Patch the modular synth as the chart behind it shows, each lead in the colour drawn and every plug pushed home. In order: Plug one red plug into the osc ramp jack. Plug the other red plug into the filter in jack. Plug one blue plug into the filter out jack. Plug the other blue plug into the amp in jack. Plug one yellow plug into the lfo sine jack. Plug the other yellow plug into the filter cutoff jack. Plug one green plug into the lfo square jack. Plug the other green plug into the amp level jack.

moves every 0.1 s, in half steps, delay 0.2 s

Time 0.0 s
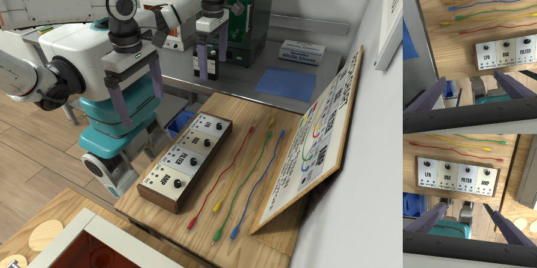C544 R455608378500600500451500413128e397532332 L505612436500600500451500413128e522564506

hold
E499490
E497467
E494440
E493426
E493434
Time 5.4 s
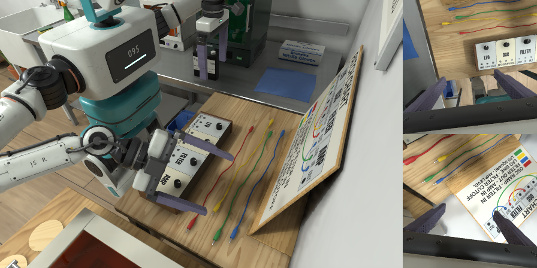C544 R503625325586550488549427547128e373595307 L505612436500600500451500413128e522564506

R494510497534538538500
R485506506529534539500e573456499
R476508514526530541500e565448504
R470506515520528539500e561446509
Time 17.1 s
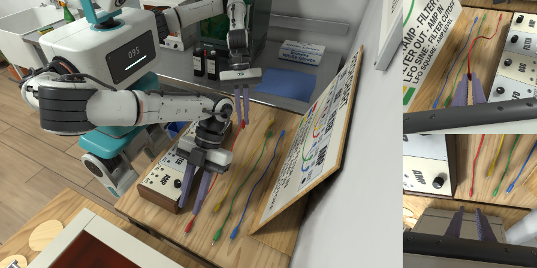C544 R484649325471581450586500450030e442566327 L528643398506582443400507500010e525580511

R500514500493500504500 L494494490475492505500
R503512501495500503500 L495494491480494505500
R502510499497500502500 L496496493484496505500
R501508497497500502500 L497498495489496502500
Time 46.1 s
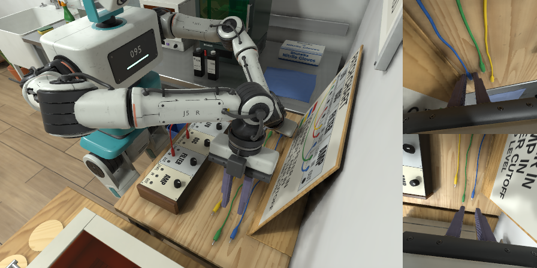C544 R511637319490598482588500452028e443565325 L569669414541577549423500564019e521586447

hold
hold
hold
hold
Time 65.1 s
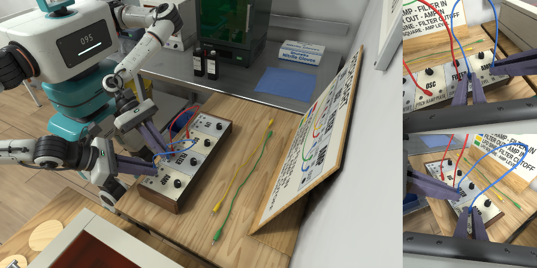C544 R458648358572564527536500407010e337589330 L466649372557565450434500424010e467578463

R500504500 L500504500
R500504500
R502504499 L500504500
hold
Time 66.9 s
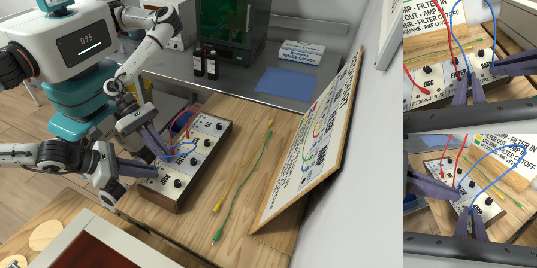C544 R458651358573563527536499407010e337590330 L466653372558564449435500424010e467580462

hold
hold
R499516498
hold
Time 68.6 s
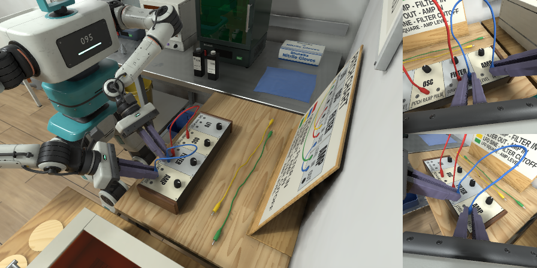C544 R458652358572564528536500407010e337590330 L466653372558565450435500424010e467580462

hold
hold
hold
R499498498
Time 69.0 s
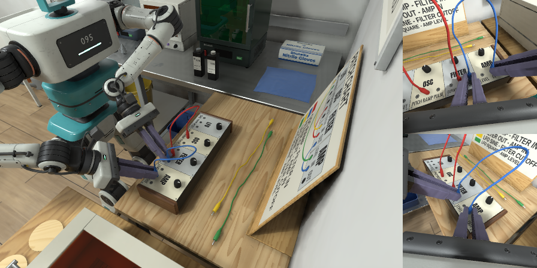C544 R457652358572564527536500407010e337589330 L466653372557566451435500424010e467580462

R499500498
R500504500
R500508500
R500512500
R497514499
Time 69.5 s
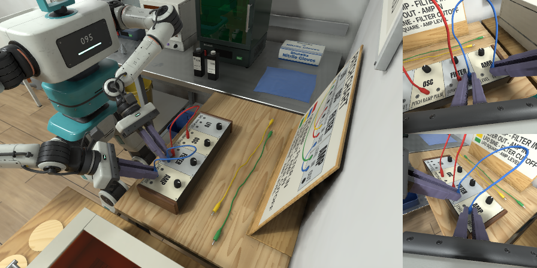C544 R457652358572564528536500407010e337589330 L466653372557566451435500424010e467580462

R497516499
hold
R499516498
hold
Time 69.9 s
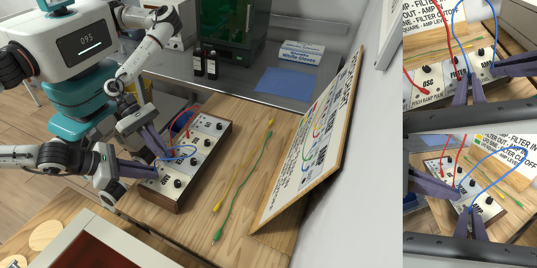C544 R458652358573563528536500407010e337590330 L466653372557566451435500424010e467580462

hold
R499512498 L501494497
R497508499 L499492498
R497504499
R497502499 L500490500
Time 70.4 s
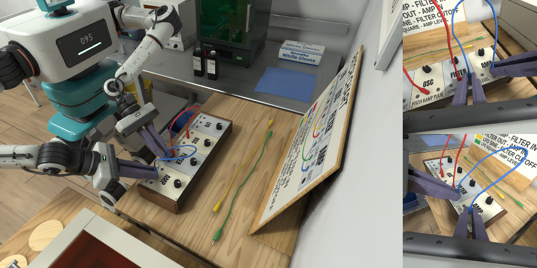C544 R458652358573563528536500407010e337590330 L466653372557565451435500424010e467580462

hold
hold
hold
hold
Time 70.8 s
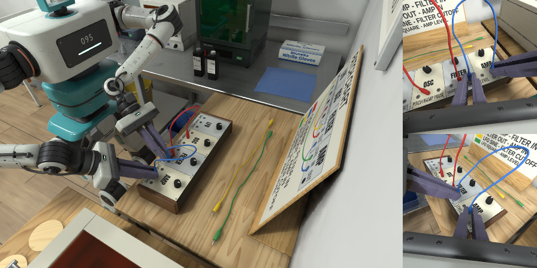C544 R458652358572564528536500407010e337590330 L466652372557566450434500424010e467579463

L500494500
L500492500
L500492500
L501494502
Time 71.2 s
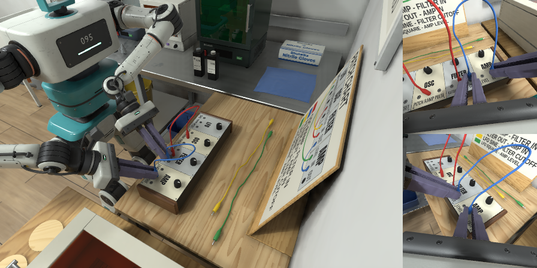C544 R458652358572564527536500407010e337590330 L466651372557565450435500424010e467579463

L499496503
L499494503
hold
hold
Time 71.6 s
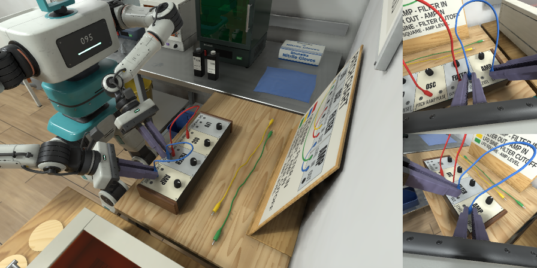C544 R457652358572563528536500407010e337590330 L466649372557564450434499425010e467578463

L500500500
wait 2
L500504500
L500506500
L500508500
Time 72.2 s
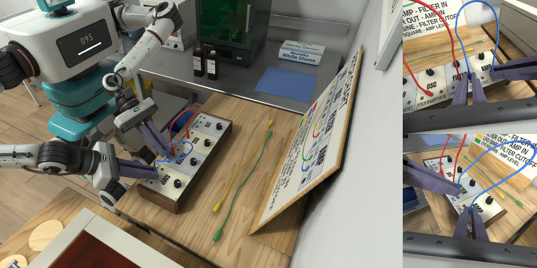C544 R457652358572563528536500407010e337590330 L466648372557565450435500424010e467577463

L499508498
L497508499
L498508501
hold
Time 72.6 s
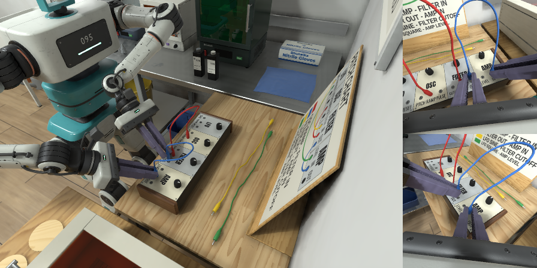C544 R457652358572563528536500407010e337590330 L466650372557565450435500424010e467578463

hold
hold
L500504500
L500506500
L500508500
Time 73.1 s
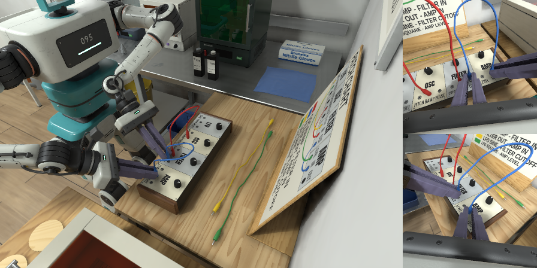C544 R457652358572563528536500407010e337590330 L466651372558564449434499425010e467579463

L498510501
L498510501
L498512501
L498514501
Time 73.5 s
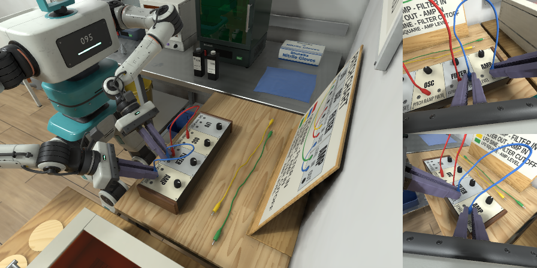C544 R457652358572563527536500407010e337590330 L466652372558564449434499424010e467580463

R499502498 L498516501
L498518501
L498518501
L498516501
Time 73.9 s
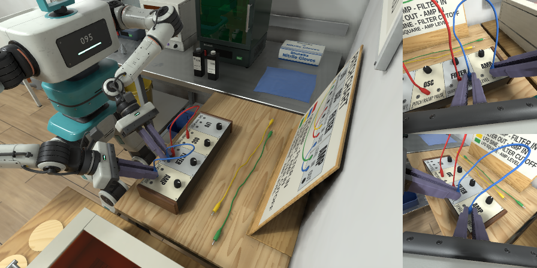C544 R457652358572564527536500407010e337590330 L466652372558563449435499424010e467580462

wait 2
L498512501
R499500498 L498508501
L498506501
R499498498 L498502501
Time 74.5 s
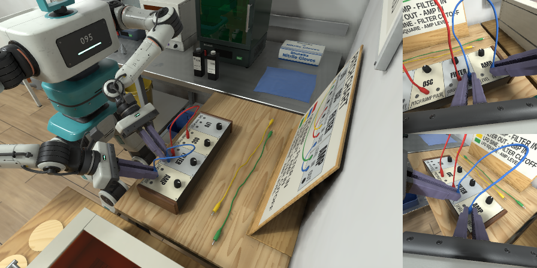C544 R457652358572564527536500407010e337590330 L466653372558563449435499424010e467581462

L498500501
R499496498 L500498500
L500496500
hold
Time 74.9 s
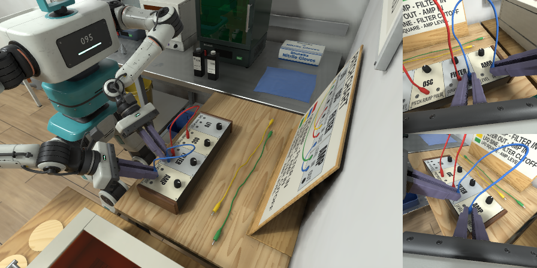C544 R457652358572564528536500407010e337590330 L466653372558564450435500424010e467581463

hold
R500496500499500498514 L500496500500500500514
R500496500499500498510 L498496501500500500507
hold
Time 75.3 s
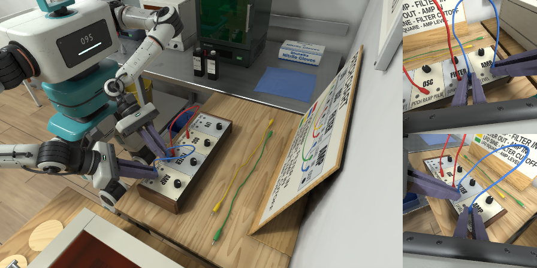C544 R457652358572564528536500407010e337590330 L466653372557565450434500425010e467581463

hold
L501500502
hold
hold
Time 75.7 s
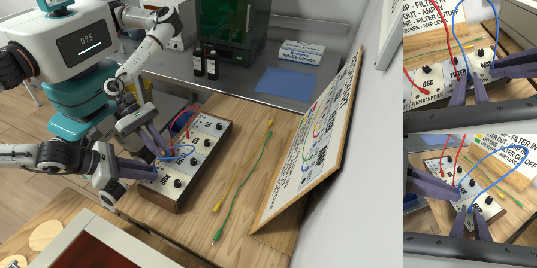C544 R457652358572564527536500407020e337590330 L466652372557565450434499425017e467580463

hold
R491494496 L489488509e498486501
R481486490 L476476518
R468474488 L470464529502502499500
R463468487 L475464537505506501500
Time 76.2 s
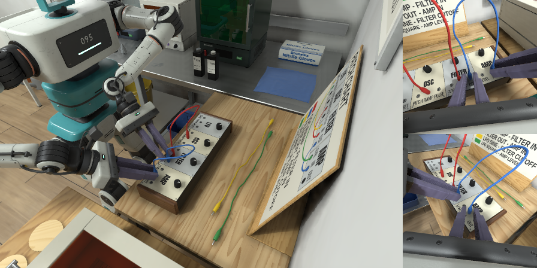C544 R457652357572564527536500407020e336590330 L465652373557565450434500425017e467579463

R469470486498498504500 L491472540513512502500
R481476488494494510508 L506482543520516502511e519464542
R489480488491492512500 L519488549523520503500
R490484490489490513500 L525488559523522503500
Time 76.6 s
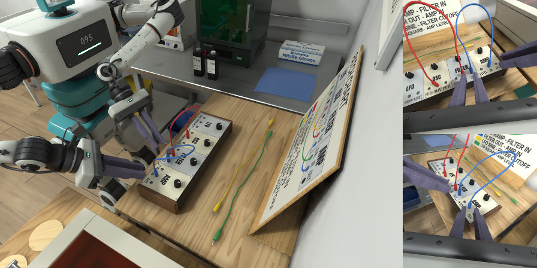C544 R449645355572564527536499407020e328589332 L460645380554568450431503428017e470573468

R491484492488490516500 L528490569523520503500
R492484491488490516500e525480495 L533494573524520502500e524472578
R492486491488490516500 L539496577524520502500
R492486491487490514500 L543494579524520502500
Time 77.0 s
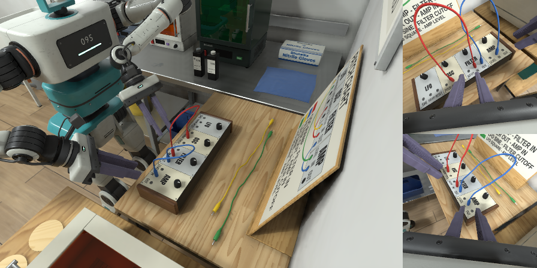C544 R447641352563573526543496410028e330588331 L465642393545577454420512441028e476567482

R492486491487490514500 L541496580524520505500
R492488491488490516500 L537500576524520505500e510488577
R494488490488490516500 L533504569524522502500
R492488491488490516500 L529504562524522502500
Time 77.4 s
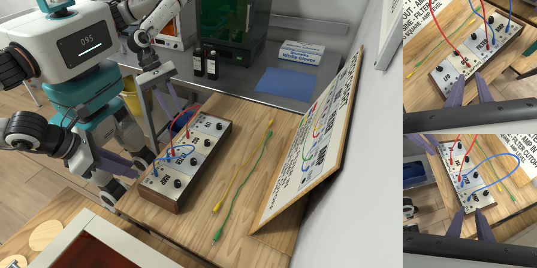C544 R446639350554581524549493413028e335584330 L472641408538584461413519455028e480563501

R494488490487490514500 L528504558524520502500
R496490489487490514500 L530500552524520502500
R493490488488490516500 L532498548524520502500
R495488487488490516500 L533498546523520503500
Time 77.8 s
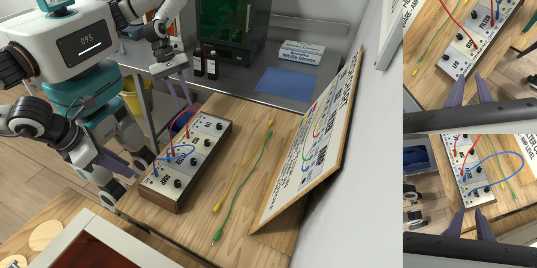C544 R444635348541589520558491419028e341579330 L480641425529592472406523476028e480562514

R497490490487490514500 L535502545523520503500e497498515
R496490493487490514500 L536504542524522502500
R496492493488490516500 L536504539524522502500
R498492492488490516500 L538504538524520502500
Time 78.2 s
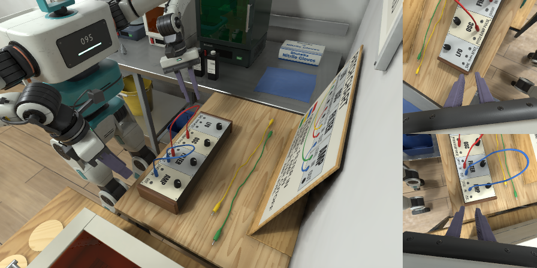C544 R443633345529595514565491424028e348576330 L487641435523596484403523494028e480563519

R498494489487490514500 L540504537522520501500
R498494489487490514500 L539502535522522501500
R498492489488490516500 L542502533524522502500
R498492489488490516500 L544502532524520502500e500496479
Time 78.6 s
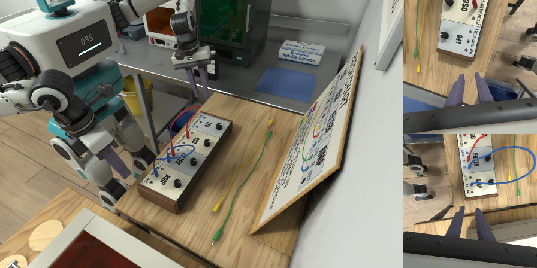C544 R442631343518598507571492430028e356572331 L495642443519598497403520514028e480564519

R500494488487490514500 L543502531523520500500
R499494491487490514500 L542500529522520501500
R500494493487490514500 L543502526523520503500
R504496491487490514500 L545500522522520501500
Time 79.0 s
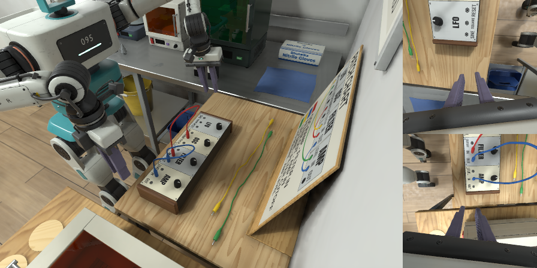C544 R442630341506600499577495437028e363569333 L504642451518598512406514532028e481564516

R504498491489490513500e534482515 L542500517522520501500
R503498494491492512500 L537502516519518501500
R503498494492494509500 L527502510514514501500
R504500495494496506500 L520502507511510498500
